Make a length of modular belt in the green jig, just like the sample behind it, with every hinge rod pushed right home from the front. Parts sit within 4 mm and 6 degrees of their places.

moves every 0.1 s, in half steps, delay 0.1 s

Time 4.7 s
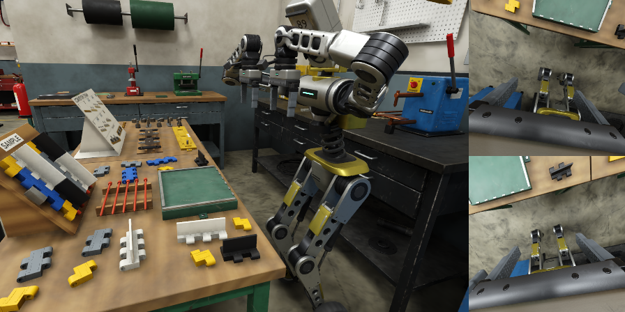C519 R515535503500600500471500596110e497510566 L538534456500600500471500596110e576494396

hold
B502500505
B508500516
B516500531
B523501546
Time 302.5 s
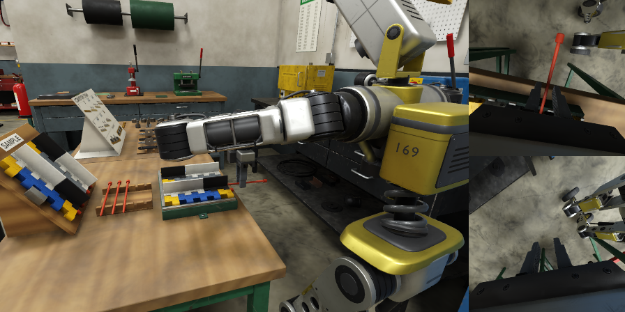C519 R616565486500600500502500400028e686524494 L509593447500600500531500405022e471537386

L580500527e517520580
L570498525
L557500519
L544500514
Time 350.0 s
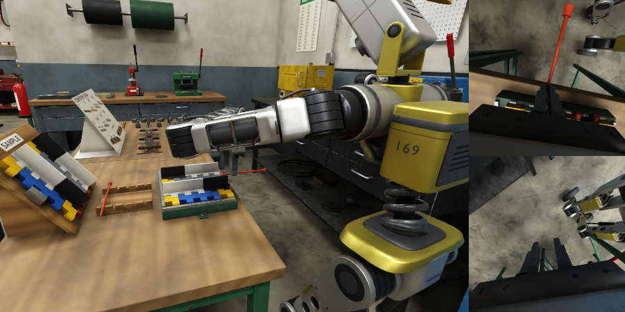C519 R616565486500600500502500400028e687524494 L500592464500600500531500405004e472540397

L491500496
L490500498
L488500497
L488500497
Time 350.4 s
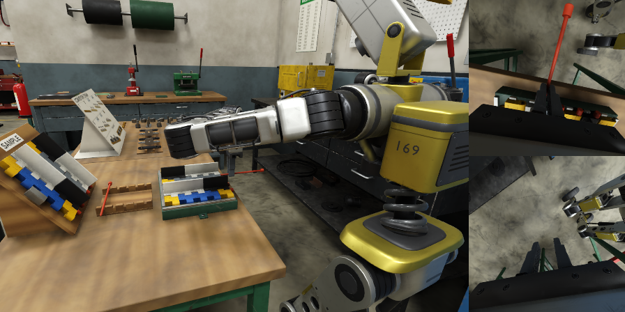C519 R616565486500600500502500400028e687524494 L498592464500600500530500405004e472539396

L488498497
L488498497
L488500497e496490494
L488500497
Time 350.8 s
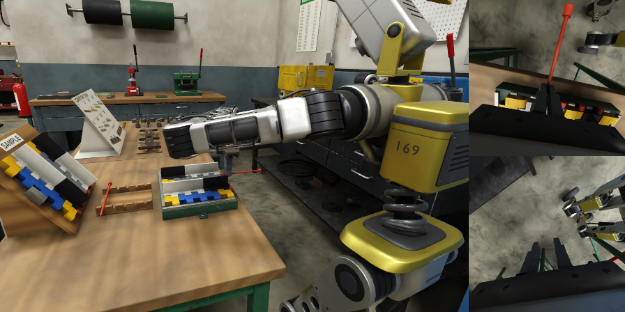C519 R616565486500600500502500400028e687524494 L496592463500600500530500405004e472539395

L490498498
L491498496
hold
hold
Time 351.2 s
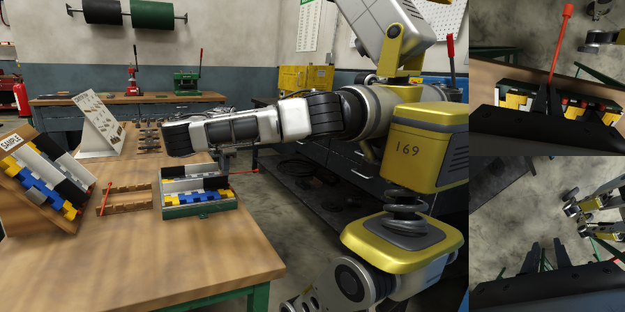C519 R616565486500600500502500400028e687524494 L493592462500600500531500405004e471537393

L500500500
hold
L500500500500500500518
hold
hold
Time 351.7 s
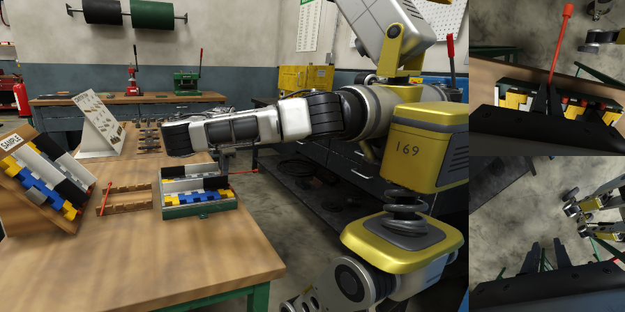C519 R616565486500600500502500400028e687524494 L493592462500600500531500405018e471537393

hold
L502500501
L510500502
L522500505
L536502512
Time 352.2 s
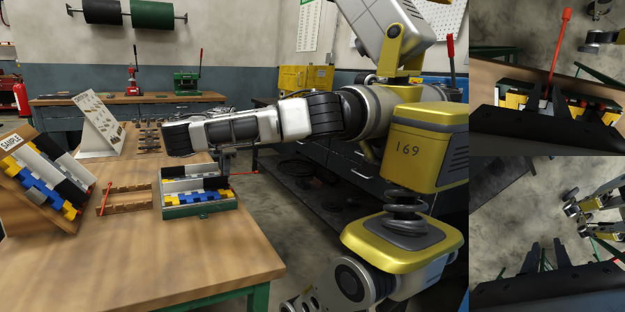C519 R616565486500600500502500400028e687524494 L495592462500600500531500405022e472538395

L549504518
L565506521
L578504522
L582502522
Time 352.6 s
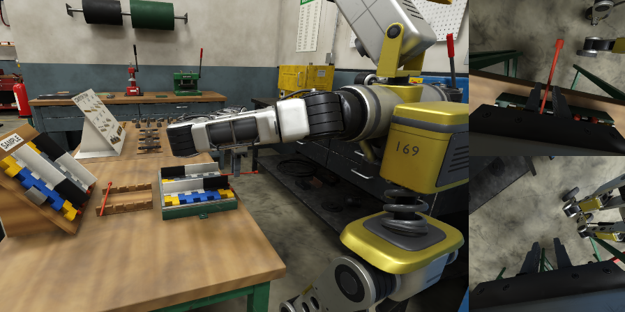C519 R616565486500600500502500400028e687524494 L507593466500600500531500405022e474541404

L580502521
L568504520
L552504517
L535502514
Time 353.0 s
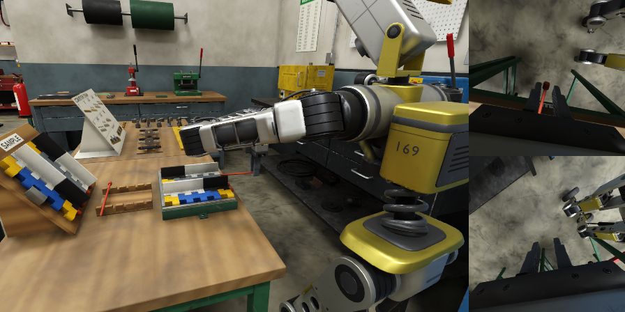C519 R616565486500600500502500400028e687524494 L522593470500600500531500405022e478544413

L525502509500500500500
L513500506
hold
hold
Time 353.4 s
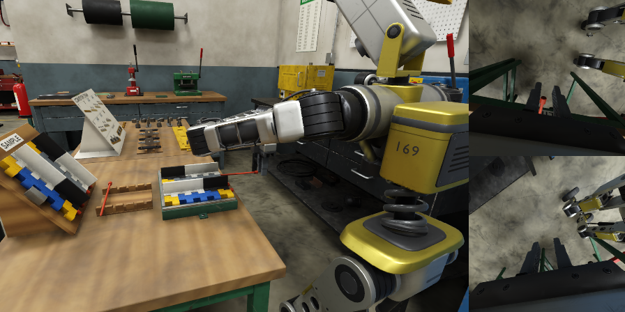C519 R616565486500600500502500400028e687524494 L528594473500600500531500405022e481545418

L498500499500500500477
hold
hold
hold
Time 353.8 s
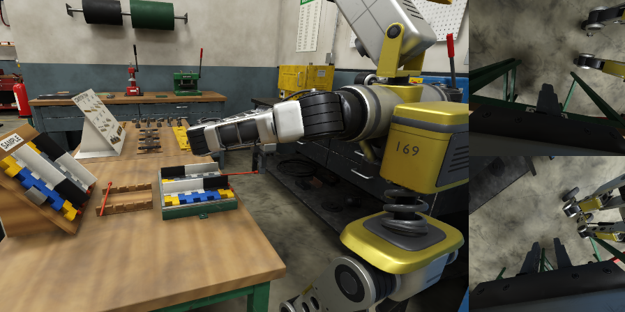C519 R616565486500600500502500400028e687524494 L528594473500600500531500405000e481545418

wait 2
L498500499
L495500498
L490500498
L488498497
L488498497
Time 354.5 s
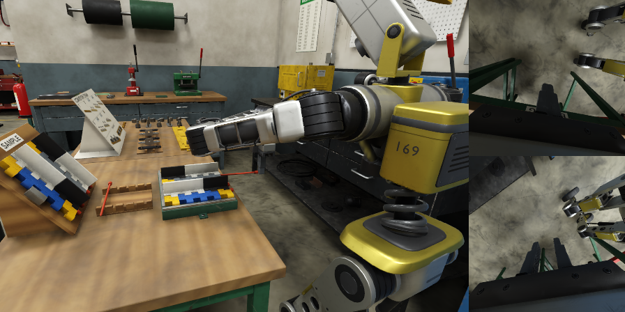C519 R616565486500600500502500400028e687524494 L526594472500600500531500405000e480545417

L488500497
L488500497
L488498497
L488498497
